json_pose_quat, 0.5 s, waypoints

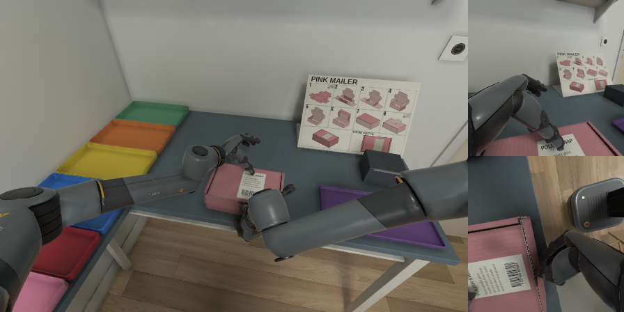R 520 42 828, 71 52 -48, -38 -28 -88, 10, tips 17 33 124, 25 60 125, 6 60 125, -14 61 121. L 695 34 906, 26 -68 -69, -94 -1 -34, 96, tips 17 11 122, 29 -105 124, 6 -105 125, -18 -105 121. Base. Head 9 41. Camera 133 13 1395, 74 11 -66, 15 -99 0
{"right": {"position": [0.520, 0.042, 0.828], "rotation": [0.457, -0.767, 0.387, -0.231], "gripper": 0.010, "thumb": [0.017, 0.033, 0.124], "index": [0.025, 0.060, 0.125], "middle": [0.006, 0.060, 0.125], "ring": [-0.014, 0.061, 0.121]}, "left": {"position": [0.695, 0.034, 0.906], "rotation": [0.137, 0.607, -0.691, 0.368], "gripper": 0.096, "thumb": [0.017, 0.011, 0.122], "index": [0.029, -0.105, 0.124], "middle": [0.006, -0.105, 0.125], "ring": [-0.018, -0.105, 0.121]}, "base": [0.000, 0.000, 0.000], "head": [0.150, 0.720]}

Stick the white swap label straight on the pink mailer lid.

{"right": {"rotation": [0.456, -0.764, 0.392, -0.233], "gripper": 0.011, "index": [0.025, 0.059, 0.124], "ring": [-0.014, 0.060, 0.120]}, "left": {"position": [0.688, 0.033, 0.899], "ring": [-0.017, -0.105, 0.121]}, "base": [0.000, 0.000, 0.001], "head": [0.164, 0.722]}
